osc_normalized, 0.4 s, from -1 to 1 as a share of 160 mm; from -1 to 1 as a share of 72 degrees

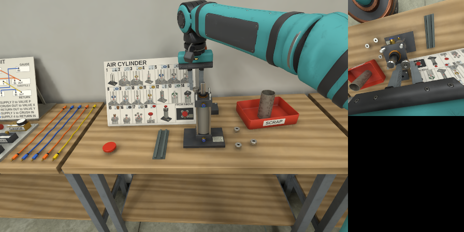R 613 154 226, 0 0 -100, 24 97 0, 22. Base. Camera -18 317 539, 83 -10 -56, -17 -98 -9

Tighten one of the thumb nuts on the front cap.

[-0.001, 0.018, -0.001, -0.001, 0.001, 0.591, 0.32, 0.000, 0.000, 0.000]
